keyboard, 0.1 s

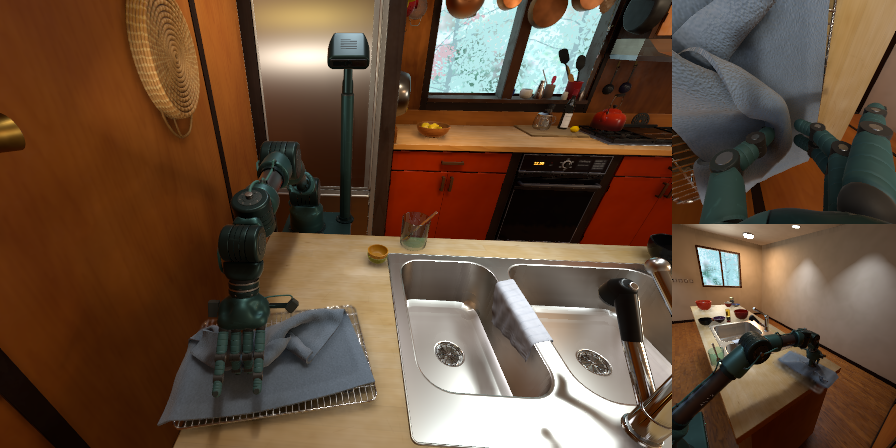R -186 566 385, -2 92 -39, 13 -38 -91, 23, tips 0 -21 144, 35 94 136, 12 20 146, -12 20 147, -35 95 136. Camera 1552, 0 52 85, 100 0 0

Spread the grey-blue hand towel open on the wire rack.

> z5
